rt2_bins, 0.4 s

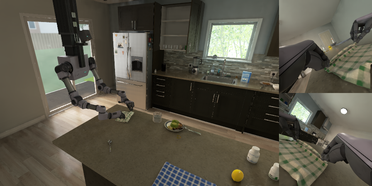R 661 -141 44, 50 49 -72, 64 35 68, 0, tips 14 40 125, 20 48 125, 5 48 126, -12 43 56, -28 40 51. L 663 47 33, 51 -48 -71, -66 31 -68, 0, tips 14 -42 125, 21 -51 126, 5 -46 124, -12 -43 56, -28 -40 51. Base. Camera 1277 -1344 852, -32 87 -37, 94 35 0

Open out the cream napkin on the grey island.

0 128 128 130 128 128 128 203 125 92 140 130 155 134 128 155 135 128 127 135 129 126 134 128 128 130 128 128 128 203 124 163 140 130 102 134 128 104 135 128 131 136 129 129 133 128 128 128
